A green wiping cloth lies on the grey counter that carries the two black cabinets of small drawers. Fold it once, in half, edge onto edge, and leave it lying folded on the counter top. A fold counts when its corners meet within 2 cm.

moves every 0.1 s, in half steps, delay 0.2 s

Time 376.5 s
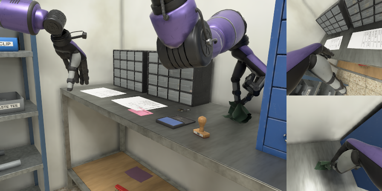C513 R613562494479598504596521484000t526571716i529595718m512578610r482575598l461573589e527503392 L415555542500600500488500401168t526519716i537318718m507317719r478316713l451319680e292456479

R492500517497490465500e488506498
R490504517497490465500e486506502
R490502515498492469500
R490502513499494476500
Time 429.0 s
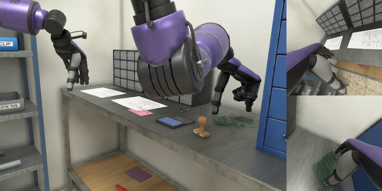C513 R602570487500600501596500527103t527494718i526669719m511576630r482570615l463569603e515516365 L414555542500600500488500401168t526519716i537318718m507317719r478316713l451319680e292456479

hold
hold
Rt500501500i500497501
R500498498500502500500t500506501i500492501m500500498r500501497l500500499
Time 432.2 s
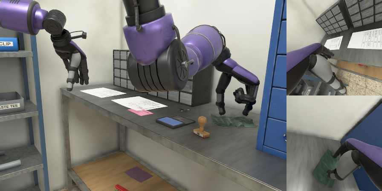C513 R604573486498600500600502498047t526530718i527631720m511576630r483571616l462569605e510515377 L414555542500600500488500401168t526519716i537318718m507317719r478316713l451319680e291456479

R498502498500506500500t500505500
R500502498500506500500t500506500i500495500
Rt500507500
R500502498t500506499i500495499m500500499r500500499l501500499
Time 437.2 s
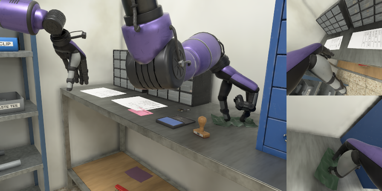C513 R605580486499600500600501491021t526548717i527615719m511576630r483571616l463569604e509515380 L414554542500600500488500401168t526519716i537318718m507317719r478316713l451319680e291456479

R499508496
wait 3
Ri498503501
hold
hold
Ri499504500
hold
Rt500503500i499500500
Rt501505499i501494499m499500499r500500499l500500499
Rt501511498i502487498m500500495r500500495l500500495
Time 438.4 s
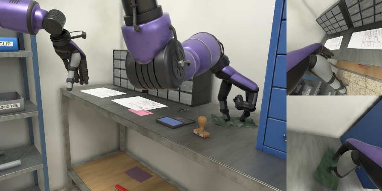C513 R605580486499600500600500491021t526548717i526614719m511576630r483571616l463569604e509515380 L414554542500600500488500401168t526519716i537318718m507317719r478316713l451319680e291456479

Rt502516496i503482495m500499494l501501495
Rt501514497i502484496m500500494r500500495l502501496
R496506497m500500494r499500495l501501496
Rt500502500i500498500m500500494r499501495l501501496
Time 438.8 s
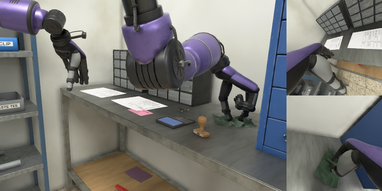C513 R606581486499600500600501491003t527560715i528602717m511576625r483571611l463569600e509515380 L414554542500600500488500401168t526519716i537318718m507317719r478316713l451319680e291456479

Ri500500501m500500495r500501495l500501496
R500504498t499498501i499503502m500500495r500501495l500501496
Rt499495502i499505502m500500495r500501495l500501496
Ri499507503m500501495r499501496l500501496
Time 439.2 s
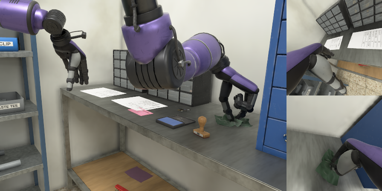C513 R605581486498600500600502491000t528567714i529594715m512576617r483571605l463571595e509515380 L414554542500600500488500401168t526519716i537318718m507317719r478316713l451319680e291456479

R499506496t499494502i499507503m500502497r499502498l500501498
Rt499494502i498507503m500501501r499502501l501500501
Rt499495502i498508503m499500505r500501504l501499504
R499508496i499506502m499499507r500499505l501498505
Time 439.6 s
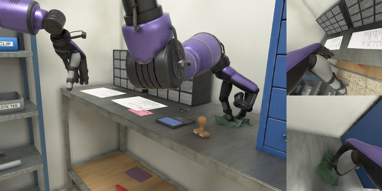C513 R605581486498600500600502491000t527563715i529596716m512577611r482573600l462572590e509515380 L414554542500600500488500401168t526519716i537318718m507317719r478316713l451319680e291456479

Rt500498501m500500507r500499505l501498504
Rm500500504l501499503
Rt500497501i499506502m500500504r500499503l501500503
R499508496t499495501i498509502m500500504r500498505l501498504
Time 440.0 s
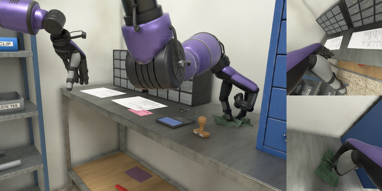C513 R605580486498600500600502491000t527561716i529598717m511577620r483572606l462570596e509515380 L414554542500600500488500401168t526519716i537318718m507317719r478316713l451319680e291456479

Rt500493501i498512502m500500504r500497506l501498505
R499508496t500493501i498512502m500500504r500500504l501499504
Rt500494501i498512502m499500504r500500503l500500503
R499506496i498511502m499500504r500501503l500501502
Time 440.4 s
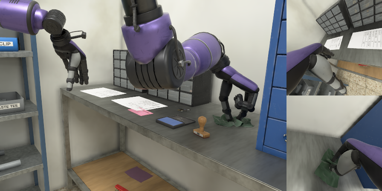C513 R605580486499600500600501491006t526557717i528602718m511577625r483569613l463568602e509515380 L414554542500600500488500401168t526519716i537318718m507317719r478316713l451319680e291456479

Rt500496501i498511502r500500502
Rt500495501i498512502m500499502
Rt500496500i498512502
Rt500495500i498513502
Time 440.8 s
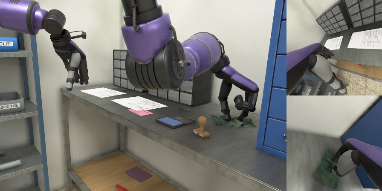C513 R605580486499600500600501491013t526553718i527608719m511577629r483570616l463568604e509515380 L414554542500600500488500401168t526519716i537318718m507317719r478316713l451319680e291456479

Ri498512501
R501510496t500499500i498513501
Ri498512501
R501508496t500498500i498513501
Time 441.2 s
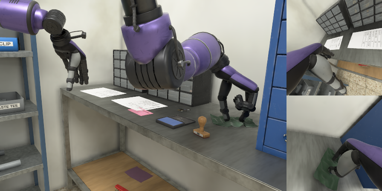C513 R605580486499600500600501491022t526548718i526615719m511576631r483570616l463569604e508515380 L414554542500600500488500401168t526519716i537318718m507317719r478316713l451319680e291456479

hold
Rt500497500i498510501
Ri499508501
Ri499507501
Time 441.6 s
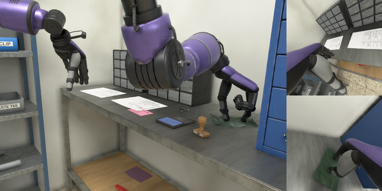C513 R605580486499600500600501491027t526546718i526622719m511576631r483570616l463569604e508515380 L414554542500600500488500401168t526519716i537318718m507317719r478316713l451319680e291456479

Rt501498500i499506501
Rt501501500i500505501
Rt501505499i501498500m500500498r500500498l501500499
Rt500509499i501493499m500499494r500500495l501501495
R500498498500500500500t500507499i501493499r500500495
R496496497m500500494r500500495l501501496
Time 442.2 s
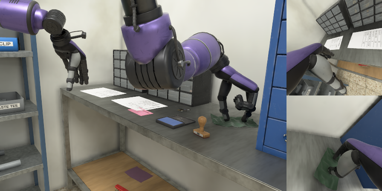C513 R605580486500600500600500491024t527548717i527621719m511576629r483570615l463569603e508515380 L414554542500600500488500401168t526519716i537318718m507317719r478316713l451319680e291456479

R496492497500500502500i500498500m500500494r500501495l501501496
R498488498499500504500t500493501i499502501m500500504r500500504l500498504
R500480498t500495501m500500508r500500507l500498507
R498482498t500499500i499501500l500499506
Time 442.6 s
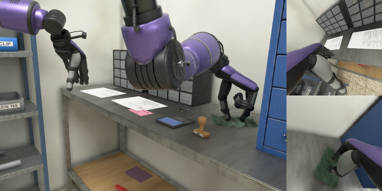C513 R605579486499600499600501491017t527552717i527616719m511575622r483570609l463569598e509515380 L414554542500600500488500401168t526519716i537318718m507317719r478316713l451319680e291456479

R494488499502500502500t500506499i500496499m500501500r500501500l500501500
R492494501t500503500i500495500m499501501r500500501l500500501
R490500503t499502501i499497501l500500501
R490502503i499497501
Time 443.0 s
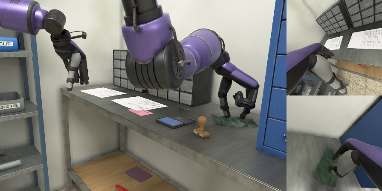C513 R604576486498600500600502491016t527553717i527615719m511576628r483570615l463569603e508515380 L414554542500600500488500401168t526519716i537318718m507317719r478316713l451319680e291456479

R492502501t500502500i500497499r499500500l501500500
R494500499t501509498i502490497m500500496r499501496l501501496
Rt500501499i501497499m499500501r500500499l501500500
Rt500503499i501496499m499500499r500500499l500500499
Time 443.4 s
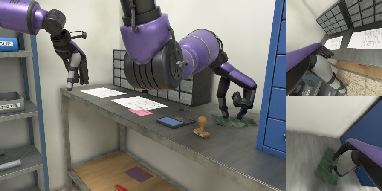C513 R602577487498600500600502491011t527555717i528610719m511576628r482570615l463569603e507515381 L414554542500600500488500401168t526519716i537318718m507317719r478316713l451319680e291456479

Rt500506499i501493499m499500495r500501495l500501496
Rt501512497i502488497r500500495l501501496
R498498498t501509498i502492498m499500494r500500495l501501496
Rt499491502i499509502m499499506r500500504l500498505
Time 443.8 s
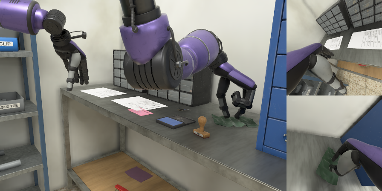C513 R602577487498600500600502491000t527563715i530601717m510576623r483571610l463570599e507515381 L414554542500600500488500401168t526519716i537318718m507317719r478316713l451319680e291456479

Ri499512504m499500508r500500504l500498505
R500500498t499488503i499512503m499499505
R502500500t500495501m498501502r500500503l501500501
R504500501500498500500t500496500i501503500
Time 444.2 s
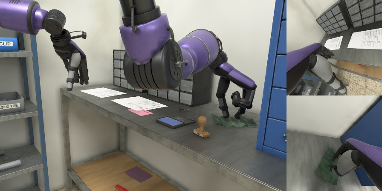C513 R602577487498600500600502491010t526556717i530609719m509576629r483570613l463568603e507515381 L414554542500600500488500401168t526519716i537318718m507317719r478316713l451319680e291456479

R504500501t500498500i500502500
R504500501m499500500
Ri500501500m498500500
hold
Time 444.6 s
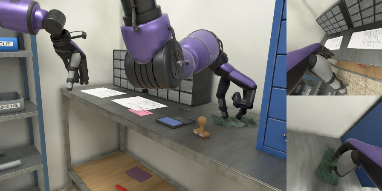C513 R603578487497600499600503492016t526551718i531611719m507577630r483570616l463568604e508515381 L414554542500600500488500401168t526519716i537318718m507317719r478316713l451319680e291456479

Rm498500500
Ri500502500m498499499
Ri501502500m497499499
Ri501502500
R500500498i501502500m497500500
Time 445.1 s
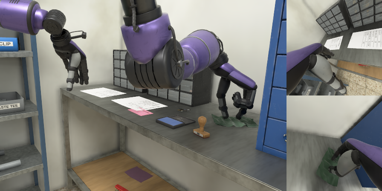C513 R603578488497600500600502492016t526551718i533610719m505577630r483570616l463568604e508515381 L414554542500600500488500401168t526519716i537318718m507317719r478316713l451319680e291456479

R501502496
R503504494
R503504494
R503504494
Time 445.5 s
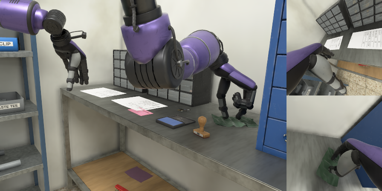C513 R603578487497600500600502492016t526551718i535610719m503577630r483570616l463568604e508515381 L414554542500600500488500401168t526519716i537318718m507317719r478316713l451319680e291456479

Ri497502501m500499500
Ri496502501m501500500
Ri495501500m502500500
Rm502500500
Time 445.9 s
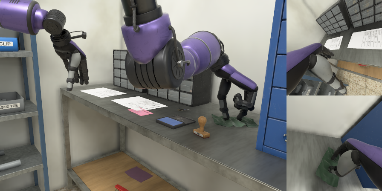C513 R604579487497600500600503492016t526551718i535612720m504576630r483570616l463568604e508515381 L414554542500600500488500401168t526519716i537318718m507317719r478316713l451319680e291456479

R498500498i496500500m502500500
R498504498m502501500
R498506498i497499500
R501504496m501501501
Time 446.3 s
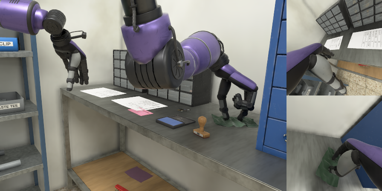C513 R604579487497600500600502492017t526551718i530614720m508575629r483570616l463568604e508515381 L414554542500600500488500401168t526519716i537318718m507317719r478316713l451319680e291456479

R501504496
Ri498499500
R499506496
Ri497499500m500500501
Ri496500499m501500501
hold
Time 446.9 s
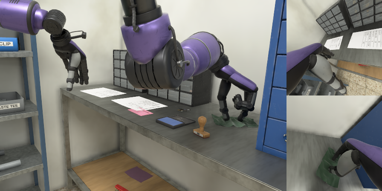C513 R604580487498600500600502492017t526551718i528612720m509576630r483570616l463568604e508515381 L414554542500600500488500401168t526519716i537318718m507317719r478316713l451319680e291456479

R499506496t500502500i499498500m501501500
Rt500505499i500495500m501501497r500500498l500501498
R498508498t501508498i501492498m500499494r500500495l501501495
Rt501507498i501492498m500499494r500500495
R496506497t500503500i500497500m500500494r500500495l501501496
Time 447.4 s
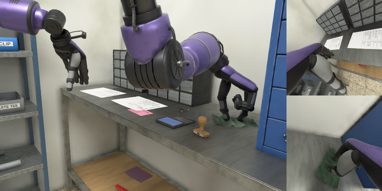C513 R604580487498600500600502492012t526554717i527610719m511576628r483570614l463569603e508515381 L414554542500600500488500401168t526519716i537318718m507317719r478316713l451319680e291456479

R496504497t500499501i500502501m500500494r500501495l501501496
R496506497t500499500i500501500m500500495r500501495l500501496
R499508496i500501500m500500495r499501495l500501496
R498508498t499500500i499501501m500501497r499502497l500501498
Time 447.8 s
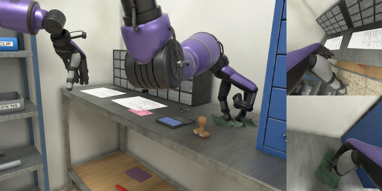C513 R604580487498600500600502492005t527559717i528604718m511576621r483570608l463570597e508515381 L414554542500600500488500401168t526519716i537318718m507317719r478316713l451319680e291456479

Rt499499501i499502501m500501500r499502500l500500501
Ri499503501m500500503r500501502l501499503
Rt500499500m500500505r500500504l501499503
Rt500499500m499500505r500499504l501499503
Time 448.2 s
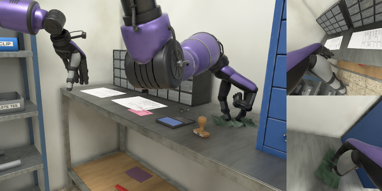C513 R604580487498600500600502492006t526557717i528604718m512577618r483572605l462571595e508515381 L414554542500600500488500401168t526519716i537318718m507317719r478316713l451319680e291456479

Ri499503501m499500505r500499504l501499503
Rm499500504r500499503l501499503
Rt501501500i500501501
Rt501502500m500500499r500500499l500501499
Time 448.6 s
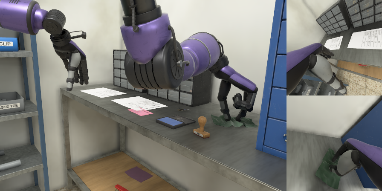C513 R604580487498600500600502492007t526557717i528604718m511576623r483571610l463569599e508515381 L414554542500600500488500401168t526519716i537318718m507317719r478316713l451319680e291456479

Rt500502500m500500496r500501496l500501497
hold
Rt500502500i500499500
Rm500500497r499501498l501501498
R496510497i499500500
